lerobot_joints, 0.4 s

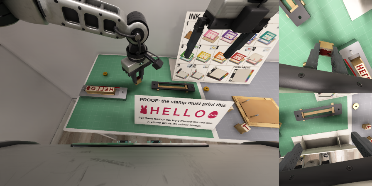R joints 90 51 -61 119 -74 115 -108, 349 -202 245, 0 0 -100, 0 -100 0, 110. L joints 103 15 -109 102 -80 73 123, 386 9 84, 0 0 -100, -63 77 0, 25. Torso joints 421. Base. Head 0 59. Camera 108 0 418, 52 0 -86, 0 -100 0
{"right_j1.pos": 90.3, "right_j2.pos": 50.8, "right_j3.pos": -60.8, "right_j4.pos": 119.3, "right_j5.pos": -74.4, "right_j6.pos": 115.2, "right_j7.pos": -107.9, "right_grip.pos": 100, "left_j1.pos": 103.2, "left_j2.pos": 15.0, "left_j3.pos": -108.8, "left_j4.pos": 102.4, "left_j5.pos": -80.3, "left_j6.pos": 72.5, "left_j7.pos": 123.0, "left_grip.pos": 23, "t1.pos": 421.0, "forward.pos": 0.0, "left.pos": 0.0, "turn_left.pos": 0.0, "pan.pos": 0.1, "tilt.pos": 58.9}

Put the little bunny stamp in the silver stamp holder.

{"right_j1.pos": 90.3, "right_j2.pos": 50.8, "right_j3.pos": -60.9, "right_j4.pos": 119.3, "right_j5.pos": -74.4, "right_j6.pos": 115.2, "right_j7.pos": -107.9, "right_grip.pos": 100, "left_j1.pos": 103.9, "left_j2.pos": 17.1, "left_j3.pos": -109.2, "left_j4.pos": 104.9, "left_j5.pos": -80.5, "left_j6.pos": 72.2, "left_j7.pos": 106.9, "left_grip.pos": 19, "t1.pos": 421.1, "forward.pos": -0.2, "left.pos": 0.0, "turn_left.pos": 0.0, "pan.pos": 0.1, "tilt.pos": 58.9}
